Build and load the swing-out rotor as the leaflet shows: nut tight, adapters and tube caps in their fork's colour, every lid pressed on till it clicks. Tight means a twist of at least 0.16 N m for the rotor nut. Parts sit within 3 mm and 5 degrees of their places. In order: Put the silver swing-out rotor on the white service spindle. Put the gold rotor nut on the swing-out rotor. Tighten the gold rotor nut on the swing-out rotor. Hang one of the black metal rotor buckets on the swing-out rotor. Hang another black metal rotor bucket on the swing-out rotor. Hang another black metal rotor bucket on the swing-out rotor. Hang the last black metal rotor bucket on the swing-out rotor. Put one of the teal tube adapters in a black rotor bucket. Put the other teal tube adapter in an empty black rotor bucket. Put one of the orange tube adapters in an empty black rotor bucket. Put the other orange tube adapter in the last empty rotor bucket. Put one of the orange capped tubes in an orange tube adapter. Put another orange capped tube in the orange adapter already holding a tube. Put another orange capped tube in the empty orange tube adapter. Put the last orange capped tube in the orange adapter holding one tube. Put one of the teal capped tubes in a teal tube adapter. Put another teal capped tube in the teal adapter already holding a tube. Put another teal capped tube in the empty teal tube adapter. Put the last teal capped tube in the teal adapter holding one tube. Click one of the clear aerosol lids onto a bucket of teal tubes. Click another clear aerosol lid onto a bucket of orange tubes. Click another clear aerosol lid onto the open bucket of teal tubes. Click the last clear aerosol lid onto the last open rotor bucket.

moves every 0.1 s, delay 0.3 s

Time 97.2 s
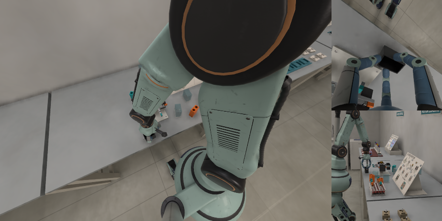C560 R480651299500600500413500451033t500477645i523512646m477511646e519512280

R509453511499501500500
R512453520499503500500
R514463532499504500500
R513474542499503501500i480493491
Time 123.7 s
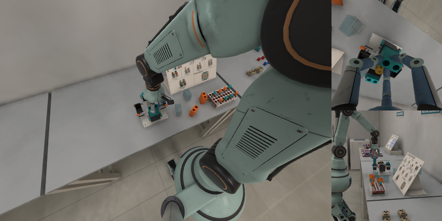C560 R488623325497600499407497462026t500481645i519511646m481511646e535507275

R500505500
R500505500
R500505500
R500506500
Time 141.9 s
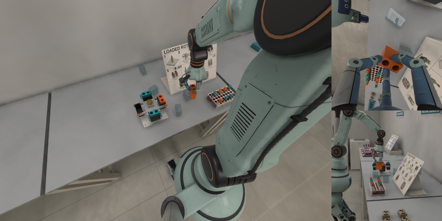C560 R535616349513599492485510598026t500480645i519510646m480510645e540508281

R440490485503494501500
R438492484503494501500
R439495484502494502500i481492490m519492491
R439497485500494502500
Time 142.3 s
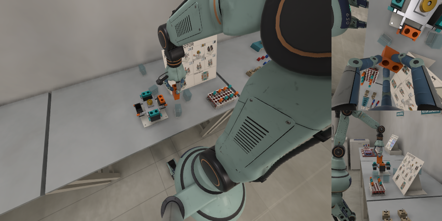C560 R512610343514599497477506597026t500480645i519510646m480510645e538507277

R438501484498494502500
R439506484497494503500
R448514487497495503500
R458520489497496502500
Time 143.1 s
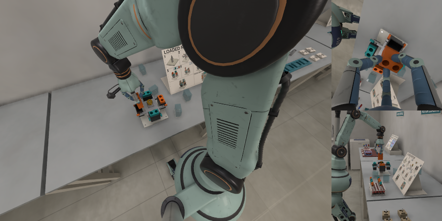C560 R464616331511599497462507592027t500480645i519510646m481510645e519514285

Ri480493490
R500500500500500501500
hold
hold
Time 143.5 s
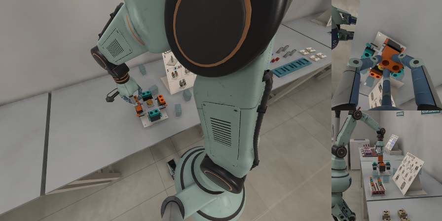C560 R463619331510599497462507592027t500480645i519510646m481510645e517514286

hold
R500500501500500501500
R501500502501501503500
R501501502502501503500
R500501500501501502500
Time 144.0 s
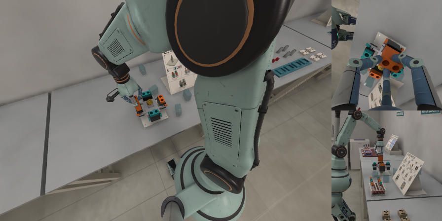C560 R463619331509600497462506592027t500480645i519510646m480511645e517514286

Rt500510496m520493490
R500501500
R500502500
R500504500
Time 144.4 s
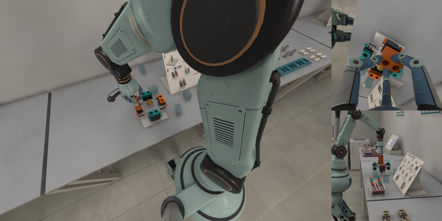C560 R463619331506600498463504593027t500480645i519510646m480511645e519514286

R500505500
R500506500
R500506500
R500505500
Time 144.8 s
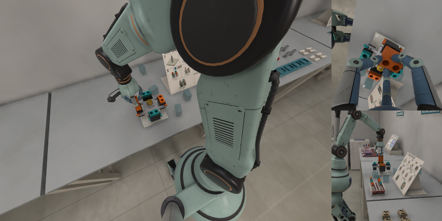C560 R463621331506600498463504593026t500480645i519510646m481511645e518514286

R500505500
R501506500
R501506500
R500505500
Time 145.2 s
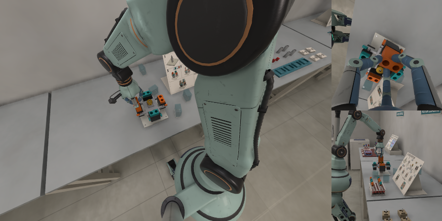C560 R462623331506600498463504593026t500480645i519510646m481511645e517515287

R499505500
R500506500
R500505500
R500505500i479493490
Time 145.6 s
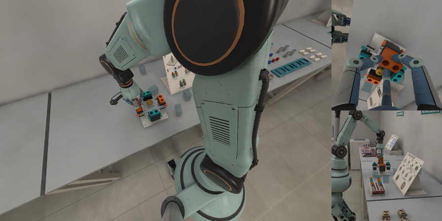C560 R463626331506600498463504593026t500480645i519510646m481511645e516515288

R500505500
R500505500
R500506500
R500506499
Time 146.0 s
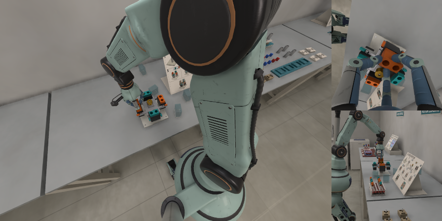C560 R463628331506600498463504593026t500480645i519510646m481511645e515516288

R500505499
R500505500
R500505500
R500505500
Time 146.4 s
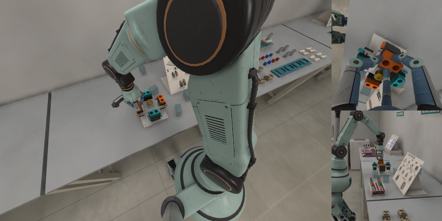C560 R463631331506600498463504593026t500480645i519511646m480511645e514517289

R500505500
R500506500
R500506500
R500505500
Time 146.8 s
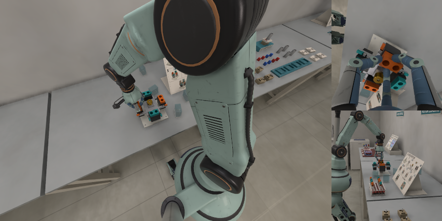C560 R463633331506600498463504593026t500480645i519511646m480511645e513517290

R500505500
R500505500
hold
R500500500
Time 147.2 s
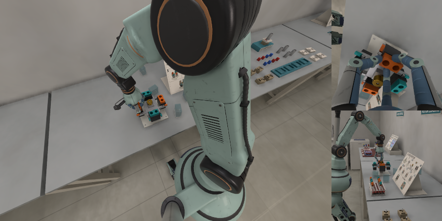C560 R463636331506600498463504593026t500480645i519511646m481511645e512518291

hold
Rt500509496i479493489m521493490
hold
hold
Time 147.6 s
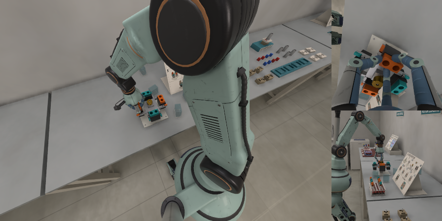C560 R462636331506600498463504593026t500481645i519511646m481511645e512518291

hold
R500500500t500508497i481493490m518493491
R500499500t500503499i491497497m509497497
R500498500t500499500i501500500m500501500
R500497500t500498500i502501500m498501500
R500496500t500496500i503502500m497502500
R501494500
R501485500
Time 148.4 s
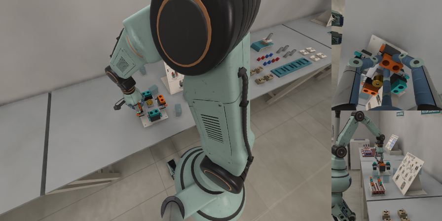C560 R463635331506600498463504593030t500479645i521511646m479512646e513518290

R504477501500501500500t500497500i502501500
R520474503500505500500t500497501i502502500m499501500
R538477505500510500500t500497501
R550482508501514500500t500497501m498501501
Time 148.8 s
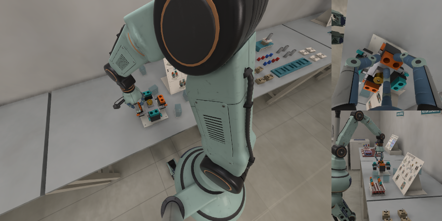C560 R463632331506600498463504593035t500476645i523513646m477513646e514517289

R557489509501516500500
R560494509501517500500
R559496509501517500500
R560498509501517499500
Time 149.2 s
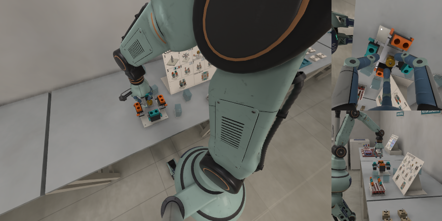C560 R480621334505600498479502598041t500472646i525514646m476514646e529509282

R561500509501517499500
R561501509501517499500
R561502510501518499500
R560503510501518500500
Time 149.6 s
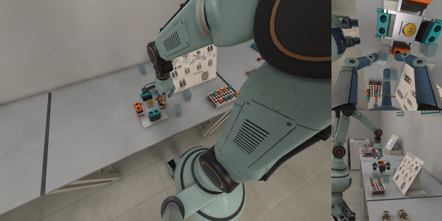C560 R507620337503600499505501600042t500471646i525515646m475514647e539506275

R559504510501517500500
R560506509501517499500
R561507510501517499500
R560509510500517499500
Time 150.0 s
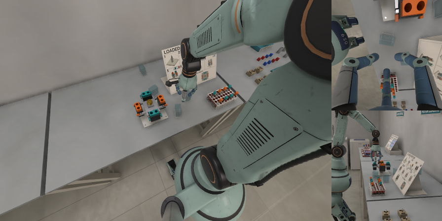C560 R530620341501600499528500596042t500471646i525515646m475514647e542506272

R560511510500518499500
R559512510501517499500
R559514509501517499500
R550518508500514499500
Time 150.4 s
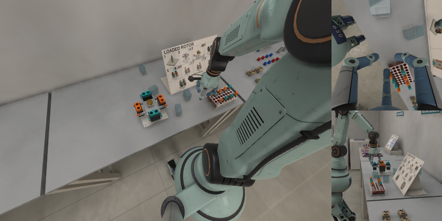C560 R556623345500600499552500585042t500471646i525515646m475514647e544507278

R541521507500511499500
R526519505500507499500
R513517502500504499500
R505510501
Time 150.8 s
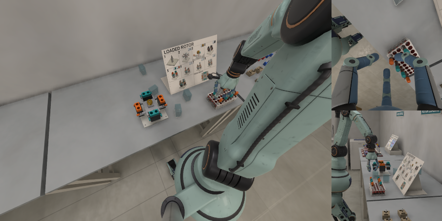C560 R583630348499600500572501569042t500471646i525515646m475514647e554511291

hold
hold
hold
hold
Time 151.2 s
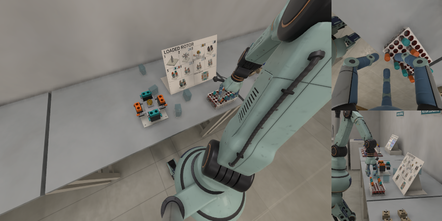C560 R588636349500600500576500565042t500471646i525515646m475514647e557513295

R502506501500501500500t500504500i497498500m504497500
R503512501501501500500
R503513500t500504500i497498500m505498500
R501512500t500504500i496498500m504498500
R500510500t500502500i498499500m503499499
